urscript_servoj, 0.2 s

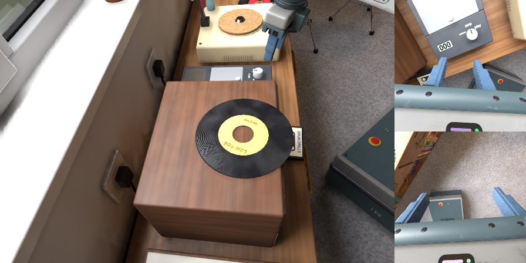R joints 48 0 68 0 -115 0, 725 -239 364, 0 0 -100, 0 -100 0, 110. L joints -14 50 104 42 -78 28, 410 521 180, 14 8 -99, 29 -96 -4, 45. Torso joints 916. Camera 60 955 598, 54 -28 -80, -60 -79 -14
servoj([0.8394, 0.0012, 1.1785, -0.0002, -2.0157, -0.0008]) # right
rq_move(0) # right
servoj([-0.2491, 0.8669, 1.8091, 0.7254, -1.3552, 0.4928]) # left
rq_move(151) # left
set_torso([0.916])

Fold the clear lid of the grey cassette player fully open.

servoj([-0.1983, 0.7969, 1.7180, 0.6124, -1.2860, 0.5731]) # left
rq_move(172) # left
